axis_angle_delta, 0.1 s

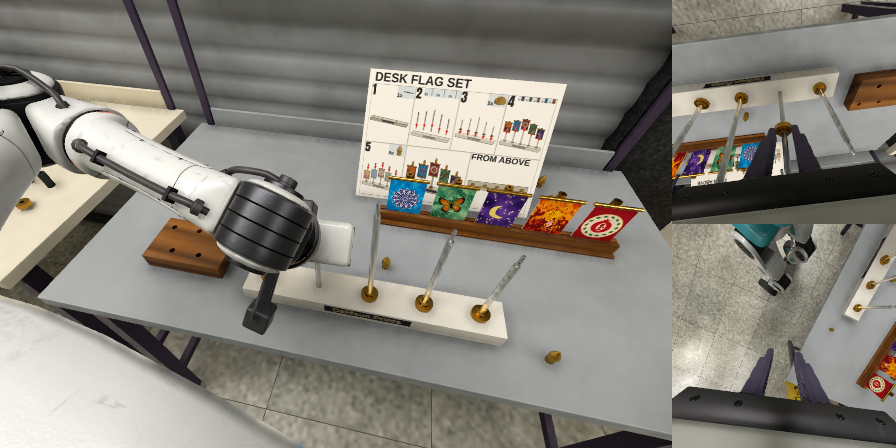R 300 -361 338, 0 1 -100, 87 50 0, 38. L 411 194 162, 55 15 -82, -26 97 0, 29. Base. Head 25 48. Camera 142 33 560, 61 28 -74, 42 -91 0

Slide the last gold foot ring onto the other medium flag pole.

right position: 0.0 0.0 0.0
left position: 0.0 0.0 -0.5; gripper: 0.1
base: 0.0 0.0 0.0
head: -0.1 -0.1
